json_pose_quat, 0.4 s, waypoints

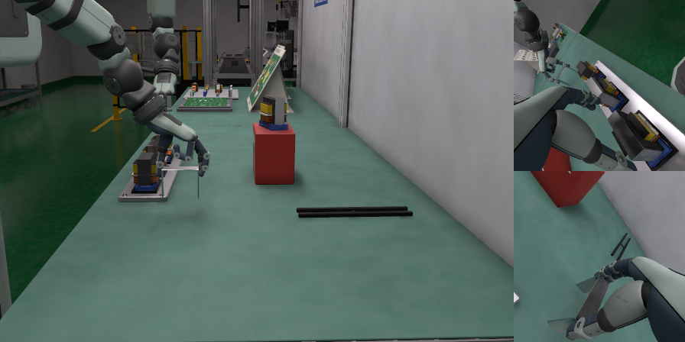R 506 81 82, 0 -1 -100, 83 56 0, 66, tips 13 -1 106, 20 78 106, 6 78 105, -8 34 50. L 249 358 122, 2 1 -100, -49 87 0, 81, tips 13 10 103, 20 -88 105, 6 -89 105, -8 -34 55. Base. Camera 1084 -716 342, -45 86 -26, 89 46 1
{"right": {"position": [0.506, 0.081, 0.082], "rotation": [0.002, 0.471, 0.882, -0.003], "gripper": 0.066, "thumb": [0.013, -0.001, 0.106], "index": [0.020, 0.078, 0.106], "middle": [0.006, 0.078, 0.105], "ring": [-0.008, 0.034, 0.050]}, "left": {"position": [0.249, 0.358, 0.122], "rotation": [0.011, -0.253, 0.967, 0.004], "gripper": 0.081, "thumb": [0.013, 0.010, 0.103], "index": [0.020, -0.088, 0.105], "middle": [0.006, -0.089, 0.105], "ring": [-0.008, -0.034, 0.055]}, "base": [0.000, 0.000, 0.000]}

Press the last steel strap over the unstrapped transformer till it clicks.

{"right": {"position": [0.467, 0.100, 0.116], "rotation": [-0.001, 0.263, 0.965, -0.002], "gripper": 0.051, "thumb": [0.013, 0.018, 0.107], "index": [0.020, 0.066, 0.106], "middle": [0.005, 0.066, 0.104], "ring": [-0.008, 0.035, 0.048]}, "left": {"position": [0.249, 0.358, 0.123], "rotation": [0.011, -0.253, 0.968, 0.004], "thumb": [0.013, 0.010, 0.104], "middle": [0.005, -0.089, 0.105]}}
